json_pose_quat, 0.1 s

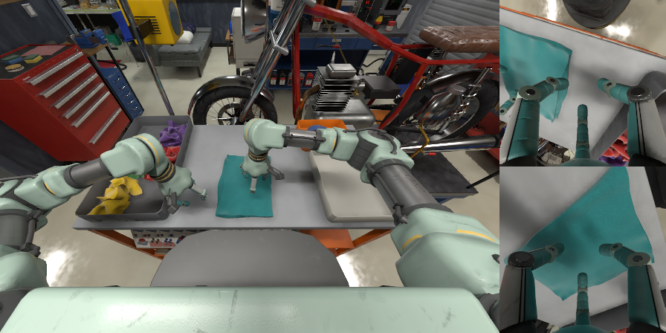R 449 -16 952, 2 5 -100, -37 93 4, 60, tips 0 -40 147, 31 19 147, -32 18 147. L 370 189 983, 8 -22 -97, -70 68 -22, 50, tips 0 33 147, 29 -16 147, -29 -17 147. Base. Head 0 52. Camera 102 2 1489, 61 0 -79, 0 -100 0
{"right": {"position": [0.449, -0.016, 0.952], "rotation": [0.014, -0.191, 0.981, 0.023], "gripper": 0.060, "thumb": [0.000, -0.040, 0.147], "index": [0.031, 0.019, 0.147], "middle": [-0.032, 0.018, 0.147]}, "left": {"position": [0.370, 0.189, 0.983], "rotation": [0.004, 0.380, -0.917, 0.120], "gripper": 0.050, "thumb": [0.000, 0.033, 0.147], "index": [0.029, -0.016, 0.147], "middle": [-0.029, -0.017, 0.147]}, "base": [0.000, 0.000, 0.000], "head": [0.000, 0.907]}

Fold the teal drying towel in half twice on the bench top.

{"right": {"position": [0.431, -0.032, 0.958], "rotation": [0.019, -0.091, 0.995, 0.038], "gripper": 0.044, "thumb": [0.000, -0.032, 0.145], "index": [0.018, 0.011, 0.143], "middle": [-0.019, 0.011, 0.143]}, "left": {"position": [0.366, 0.182, 0.979], "rotation": [-0.008, 0.375, -0.920, 0.112], "gripper": 0.051}, "head": [-0.001, 0.907]}
